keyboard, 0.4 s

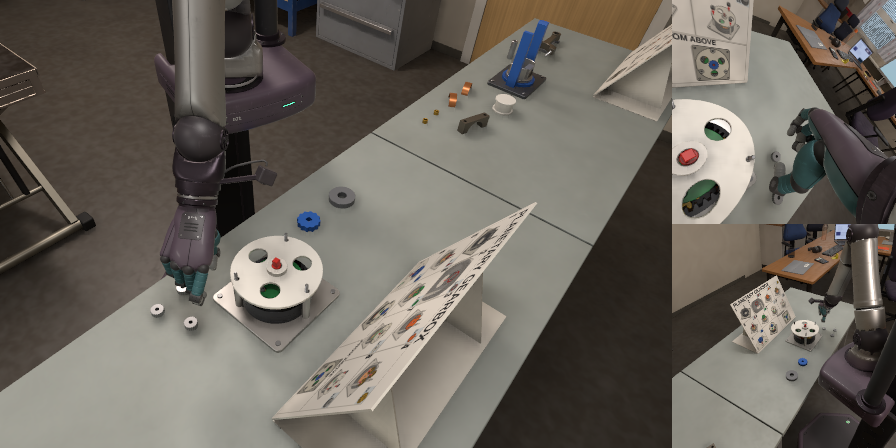R -166 638 479, 0 100 0, -8 0 -100, 29, tips 16 17 107, 16 77 107, 6 43 75, -10 40 66, -21 39 60. Base. Camera 1518, 5 71 70, 100 -7 0

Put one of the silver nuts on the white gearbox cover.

> a23 f43 s11 e1
